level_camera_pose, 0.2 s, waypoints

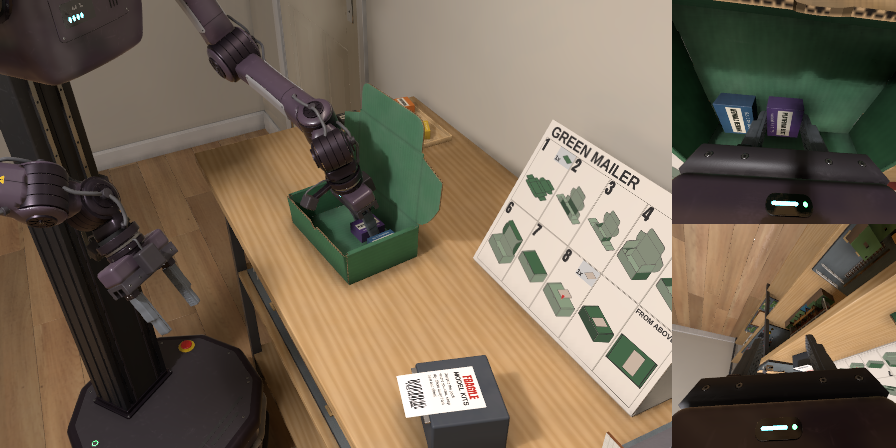R -292 721 772, 51 82 -28, 48 0 88, 60. L 10 832 1126, 27 95 16, -49 0 87, 45. Base. Camera 860, -4 59 81, 100 6 0
R427680443551582472548500588060 L503708532527595516451500587045 B500500500

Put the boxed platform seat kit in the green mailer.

L502708532527595516451500587060
